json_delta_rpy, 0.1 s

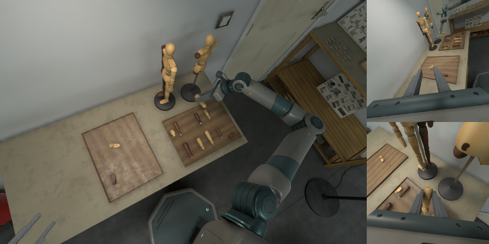R 425 -618 157, 52 22 -83, 6 -97 -22, 27. L 593 158 325, 14 -88 -45, -96 -1 -28, 38. Base. Camera 352 -104 1028, 7 -37 -93, -84 -53 14

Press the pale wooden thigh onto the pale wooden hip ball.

{"right": {"position": {"x": 0.6, "y": -18.0, "z": 5.6}, "rotation": {"roll": 0.2, "pitch": -5.9, "yaw": 2.3}, "grip": 0.14}, "left": {"position": {"x": 0.0, "y": -0.3, "z": 0.0}}}
